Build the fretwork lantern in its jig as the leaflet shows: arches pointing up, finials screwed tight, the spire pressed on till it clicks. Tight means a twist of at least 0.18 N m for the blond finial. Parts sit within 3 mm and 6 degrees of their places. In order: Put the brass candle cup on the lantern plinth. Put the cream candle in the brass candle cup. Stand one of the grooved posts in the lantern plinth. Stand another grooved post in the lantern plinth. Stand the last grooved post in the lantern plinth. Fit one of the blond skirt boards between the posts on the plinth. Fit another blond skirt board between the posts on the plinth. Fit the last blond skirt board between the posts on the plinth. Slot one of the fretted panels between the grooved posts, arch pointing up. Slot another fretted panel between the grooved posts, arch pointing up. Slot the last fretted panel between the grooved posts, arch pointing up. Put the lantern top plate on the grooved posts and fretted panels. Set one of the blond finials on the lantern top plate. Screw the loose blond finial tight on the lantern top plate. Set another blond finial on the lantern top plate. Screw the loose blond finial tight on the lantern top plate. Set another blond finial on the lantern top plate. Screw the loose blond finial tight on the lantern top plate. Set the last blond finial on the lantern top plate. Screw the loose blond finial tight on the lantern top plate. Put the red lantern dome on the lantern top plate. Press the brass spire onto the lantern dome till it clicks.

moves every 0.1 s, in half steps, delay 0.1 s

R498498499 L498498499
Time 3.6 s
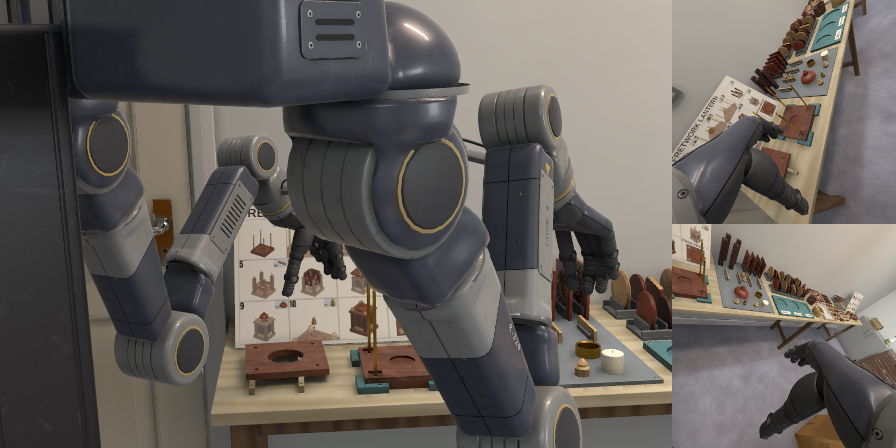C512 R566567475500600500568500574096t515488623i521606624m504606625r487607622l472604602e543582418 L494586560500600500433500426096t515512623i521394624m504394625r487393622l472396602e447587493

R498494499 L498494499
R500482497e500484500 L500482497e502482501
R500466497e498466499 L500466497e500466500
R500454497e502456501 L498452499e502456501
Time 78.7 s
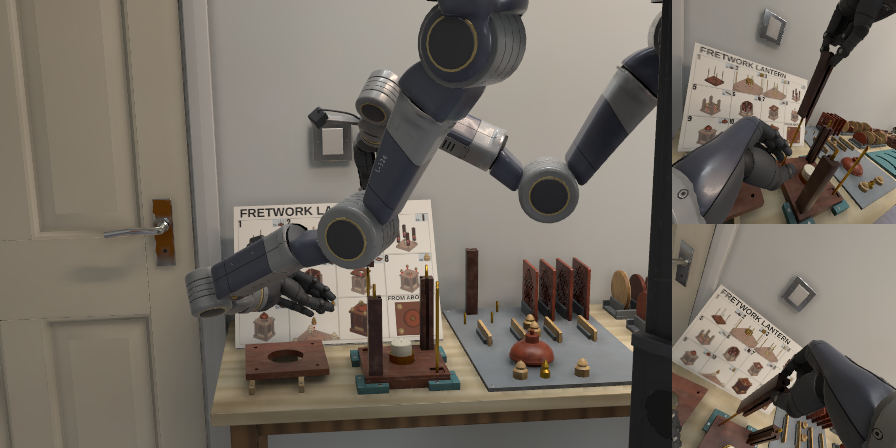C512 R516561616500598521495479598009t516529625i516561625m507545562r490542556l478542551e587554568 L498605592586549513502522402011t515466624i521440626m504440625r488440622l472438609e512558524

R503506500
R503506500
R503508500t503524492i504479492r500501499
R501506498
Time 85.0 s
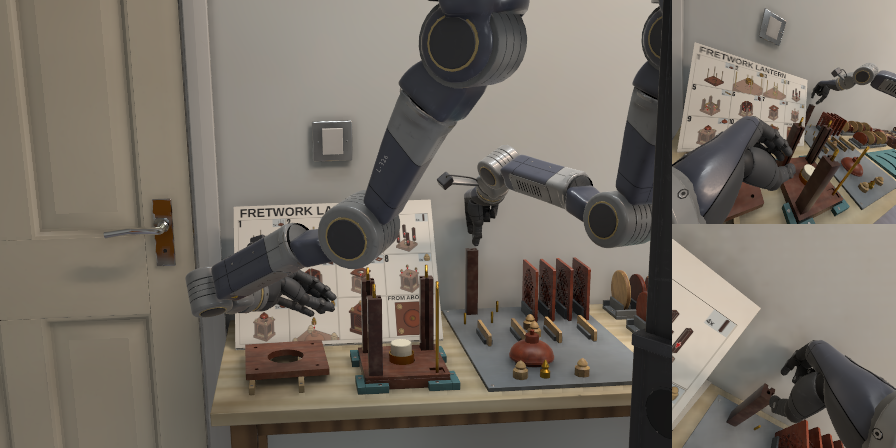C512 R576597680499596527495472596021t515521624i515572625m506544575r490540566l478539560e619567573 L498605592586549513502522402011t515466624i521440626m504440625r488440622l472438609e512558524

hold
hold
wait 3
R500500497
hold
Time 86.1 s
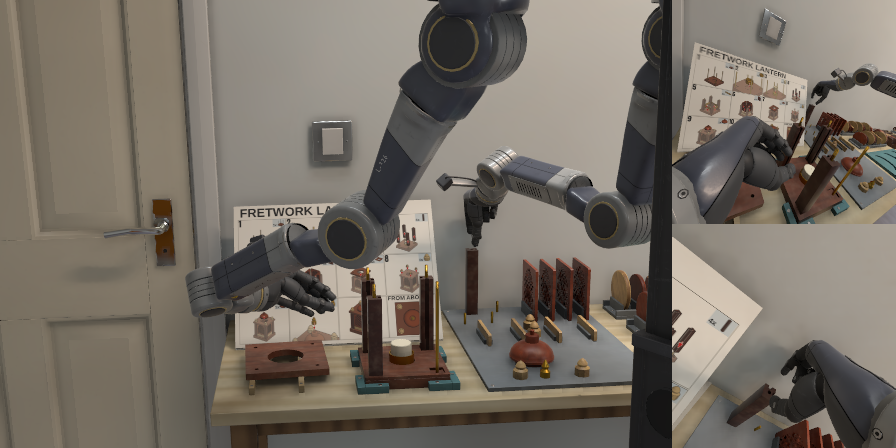C512 R576598679499596528495472596021t515521624i515572625m506544575r490540566l478539560e619567573 L498605592586549513502522402011t515466624i521440626m504440625r488440622l472438609e512558524

R498532496
R500530497
R501528498
R501524498
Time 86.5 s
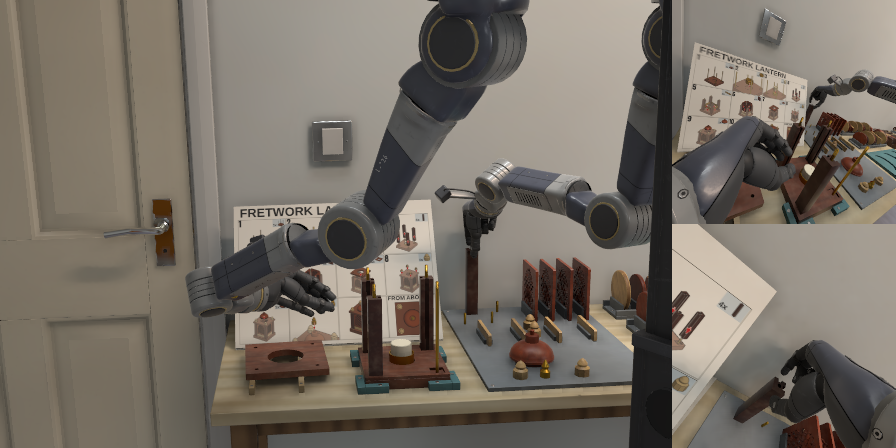C512 R575605679498596527496473596021t515521624i515572625m506544575r490540566l478539560e619568573 L498605592586549513502522402011t515466624i521440626m504440625r488440622l472438609e512558524

R501512498
hold
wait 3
Rt500505500i500496500
hold
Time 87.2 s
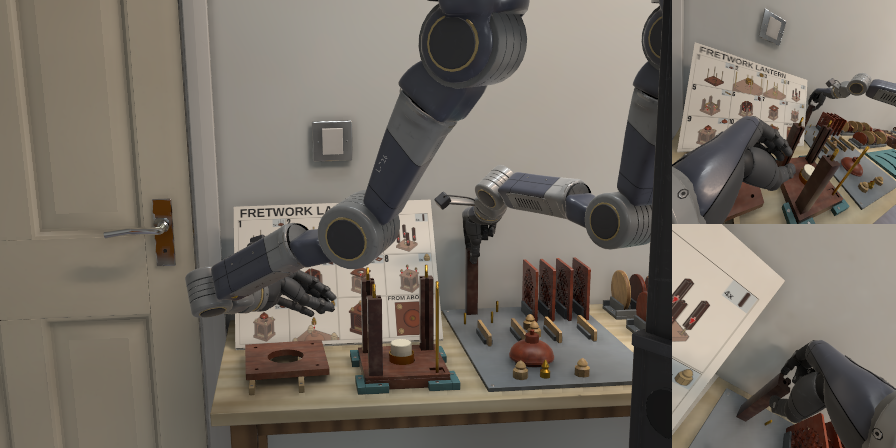C512 R575607679498596527496473596021t515521624i515572625m506544575r490540566l478539560e620568573 L498605592586549513502522402011t515466624i521440626m504440625r488440622l472438609e512558524

Ri500496500
Rt500504500i500496500
Rt500504500i500496500
Rt500504500i500496500
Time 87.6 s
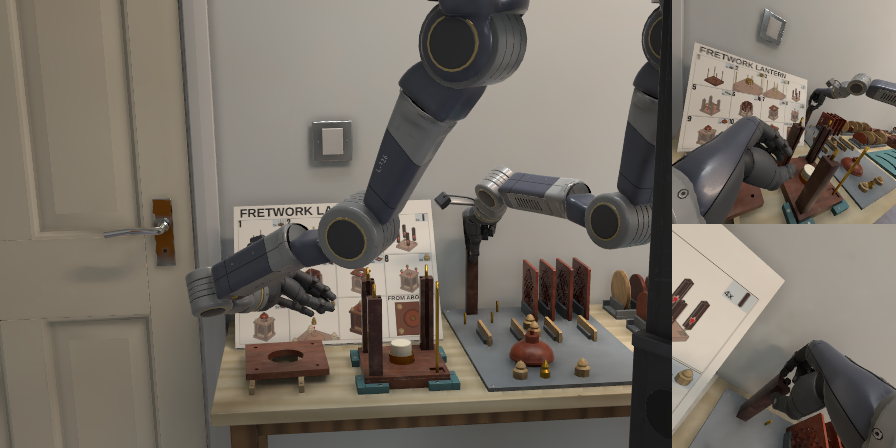C512 R575607679498596527496473596013t515527624i516567625m506544575r490540566l478539560e620568573 L498605592586549513502522402011t515466624i521440626m504440625r488440622l472438609e512558524

Rt500499500i500498500
Rt500504499i500495499m500500499l501500499
Rt501509498i501492498m500500497r500500497l501500497
Rt500507498i500495498
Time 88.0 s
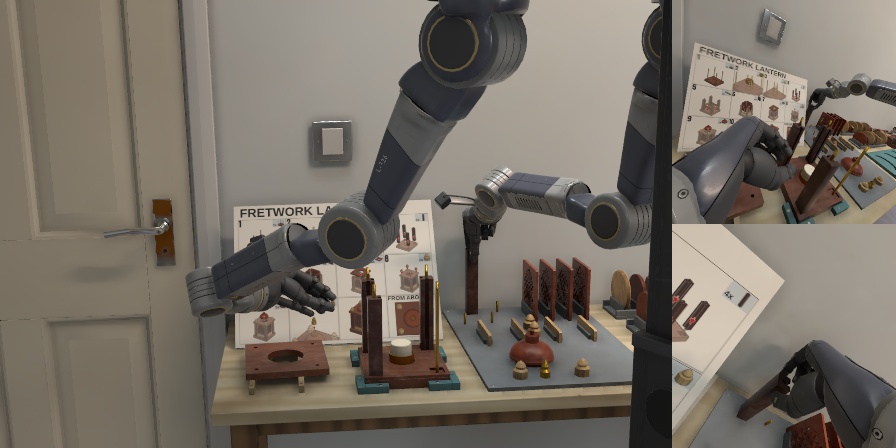C512 R575607679498596527496473596011t515528624i516565625m506544574r490540566l479539559e620568573 L498605592586549513502522402011t515466624i521440626m504440625r488440622l472438609e512558524

Rt500508498i500494498m500500497r500500497l501500497
Rm500500497r500500497l501500497
Ri501493498m500500497
Rt501508498m500500497r500500497l500500498
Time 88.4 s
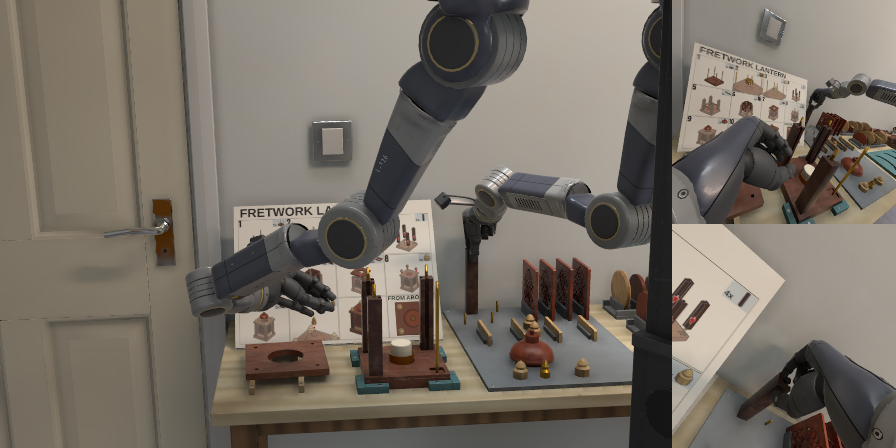C512 R575607679498596527496473596010t515529624i515564625m506544570r490540561l479539555e620568573 L498605592586549513502522402011t515466624i521440626m504440625r488440622l472438609e512558524

Ri501492498m500500497r500501497l500501498
R501498498502500501500t501509498m500500497
R501486498m500500497r500501498l500501498
R501462498m500500497r500501498
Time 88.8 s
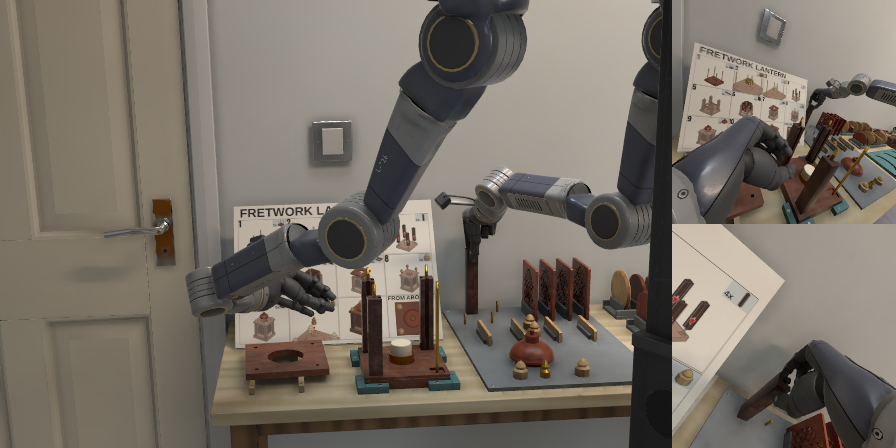C512 R575606679498596528496472596009t515530624i515564625m506544566r490541558l479540553e620568572 L498605592586549513502522402011t515466624i521440626m504440625r488440622l472438609e512558524

R499444492500496500500t501509498i502491498l500501499
R496440481500490500500t501510498m500501498r499501499l500501499
R491444461498482499500t501511497i502490497r499501499
R484448442498472499500t501512497i501489497r500501499l500501499
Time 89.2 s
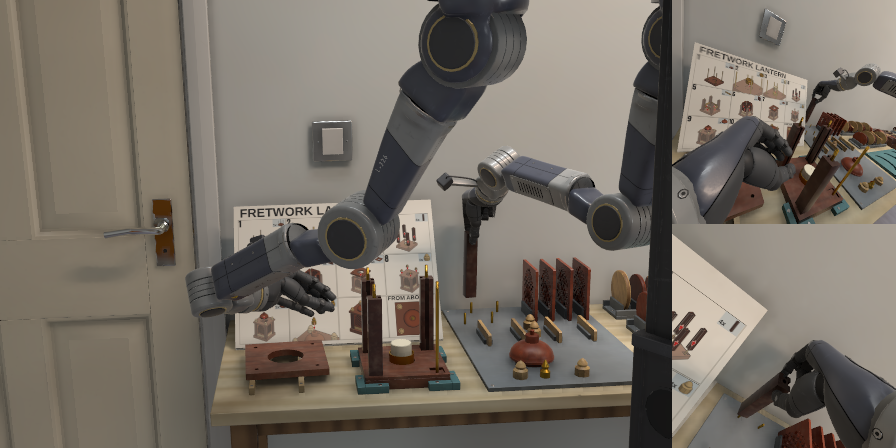C512 R574594675496596527489473596009t515530624i516564625m506545563r490542557l478541551e621568571 L498605592586549513502522402011t515466624i521440626m504440625r488440622l472438609e512558524

R481454432500466500500i501488497r500502499
R480460431500464500500t501514496i501487496
R481466432498464499500t501515495i502486495
R480472434498462499500
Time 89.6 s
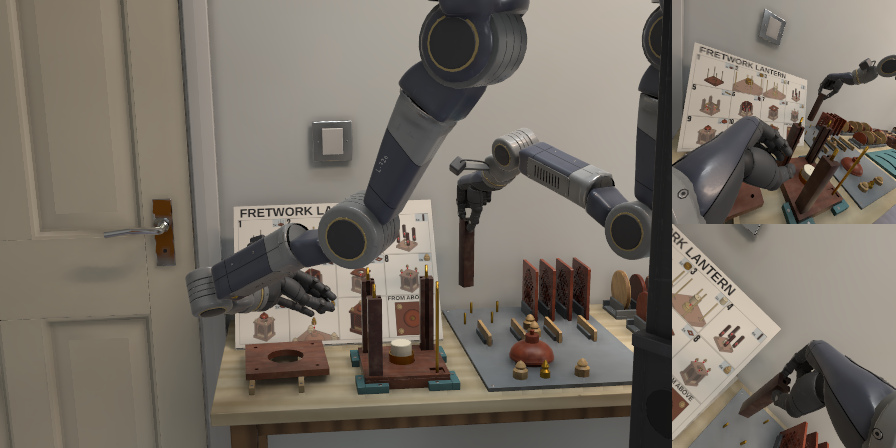C512 R569585660490596525465473590009t515530624i515563625m506545563r490543556l478542551e627570564 L498605592586549513502522402011t515466624i521440626m504440625r488440622l472438609e512558524

R481474432498462499500i502487496
R480472431498464499500
R480472431498464499500
R480474431498464499500
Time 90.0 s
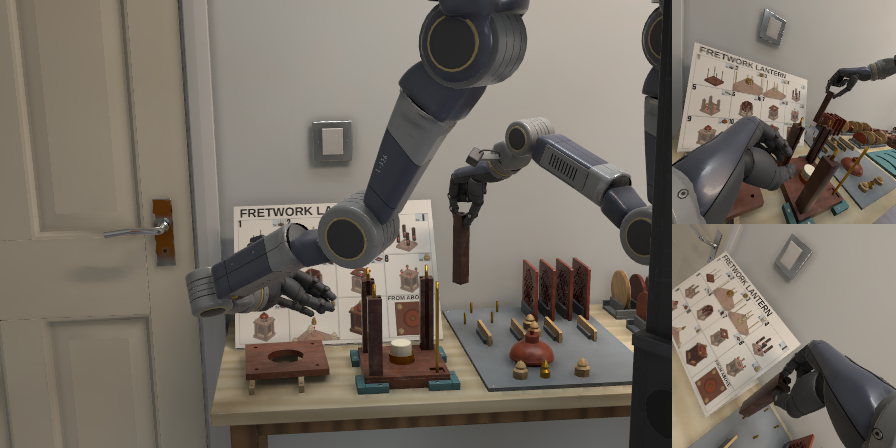C512 R564579645485597521441474576009t515530624i515563625m506545563r490543556l478542551e630571560 L498605592586549513502522402011t515466624i521440626m504440625r488440622l472438609e511558524

R481474432497464500500
R480470434497462500500
R480470436498462499500
R480470436498464499500
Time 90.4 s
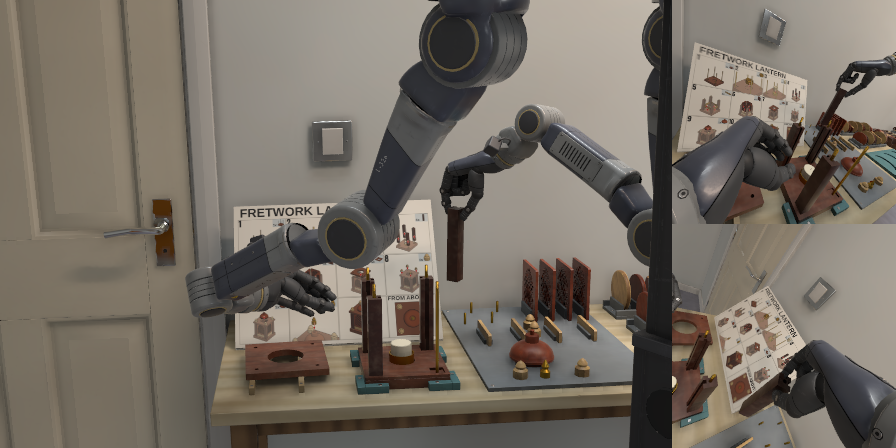C512 R559573630481597516422475557009t515530624i515563625m506545563r490543556l478542551e632571558 L498605592586549513502522402011t515466624i521440626m504440625r488440622l472438609e511558524

R480470434498464499500
R479472432498464499500
R479472432498464499500
R480472434498464499500
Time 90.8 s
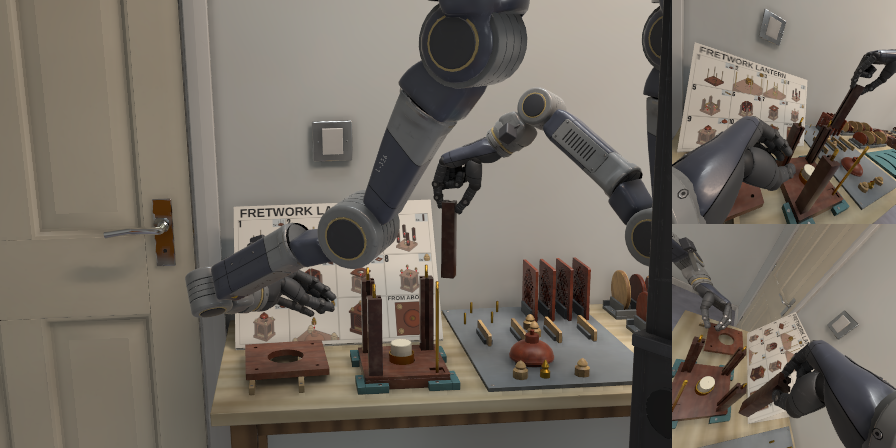C512 R554567616478597510409476534009t515530624i515563625m506545563r490543556l478542551e631571560 L498605592586549513502522402011t515466624i521440626m504440625r488440622l472438609e511558524

R480472434497462497500
R479472432497462497500
R480474434497464500500
R480478434497464500500
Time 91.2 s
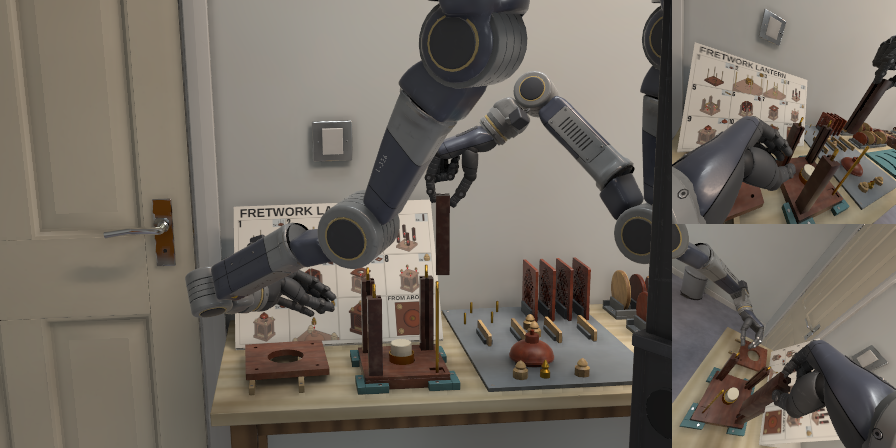C512 R550561601478598502403478508008t515530624i515563625m506545563r490543556l478542551e627570564 L498605592586549513502522402011t515466624i521440626m504440625r488440622l472438609e511558524

R482484438498468499500
R486492449498474499500
R492498467500482500500
hold
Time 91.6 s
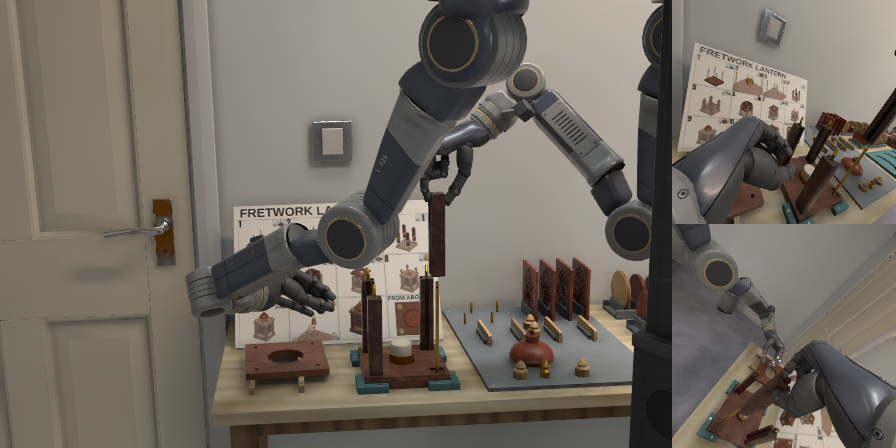C512 R546559590479598498403479488008t515531624i515563625m506545563r490543556l478542551e625570566 L498605592586549513502522402011t515466624i521440626m504440625r488440622l472438609e511558524

R503500497
hold
hold
R501498498
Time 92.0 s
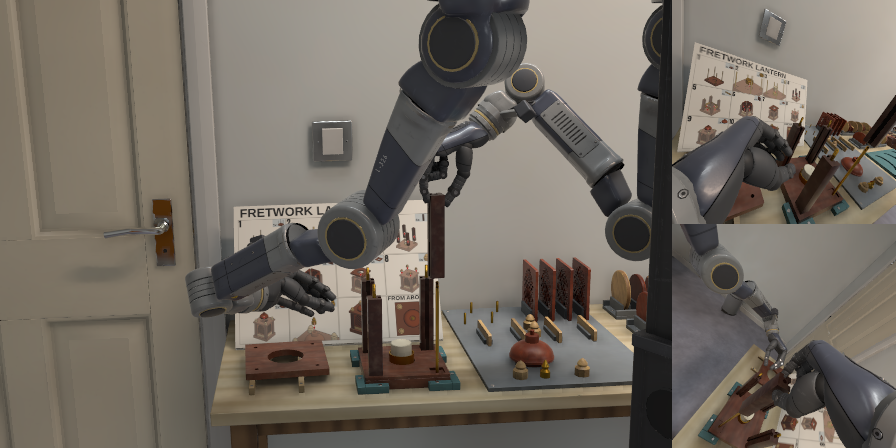C512 R546559590479598497403478488008t515531624i515563625m506545563r490543556l478542551e625570566 L498605592586549513502522402011t515466624i521440626m504440625r488440622l472438609e511558524

hold
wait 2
R503502500499504502500
R506506500497514500500
R508508499497520500500
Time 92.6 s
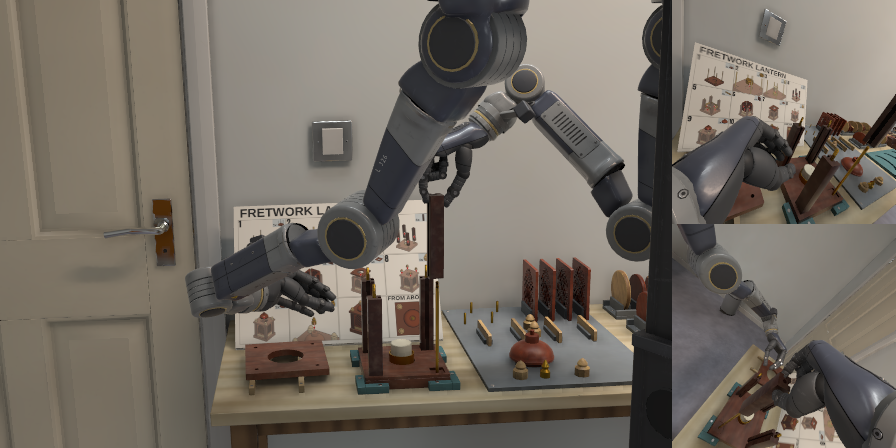C512 R546560590479598497403478493008t515531624i515563625m506545563r490543556l478542551e626570565 L498605592586549513502522402011t515466624i521440626m504440625r488440622l472438609e511558524

R505508497499514502500
R503508497
R501508498
R503508500
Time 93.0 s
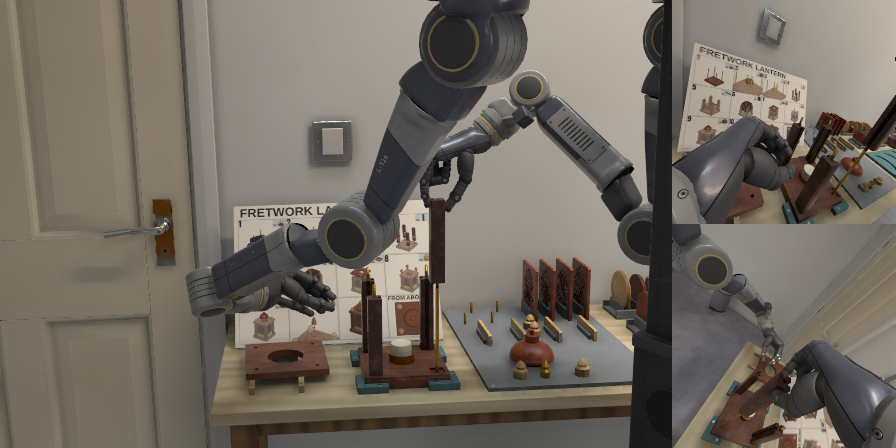C512 R546562590478597498403478499008t515531624i515563625m506545563r490543556l478542551e628571562 L498605592586549513502522402011t515466624i521440626m504440625r488440622l472438609e511558524

R503508500
R501508498
R503506497
hold
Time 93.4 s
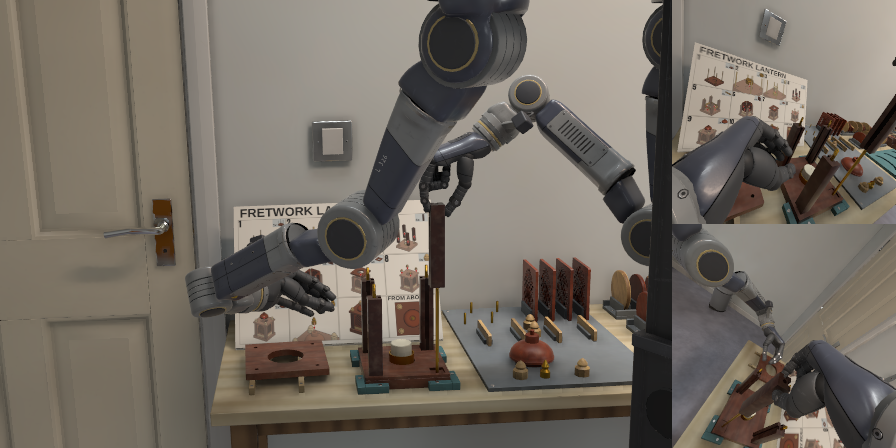C512 R546564590478598498402478499008t515531624i515563625m506545563r490543556l478542551e630571561 L498605592586549513502522402011t515466624i521440626m504440625r488440622l472438609e511558524

hold
hold
R503524500
R501552498
R503570497
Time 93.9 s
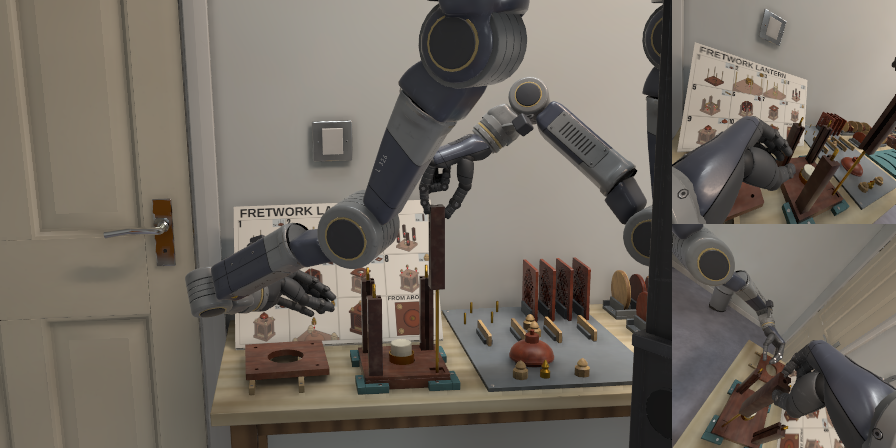C512 R546568590478598498402478499008t515531624i515563625m506545563r490543556l478542551e633571557 L498605592586549513502522402011t515466624i521440626m504440625r488440622l472438609e511558524

R504576498
R503580500
R500580503
R500580503
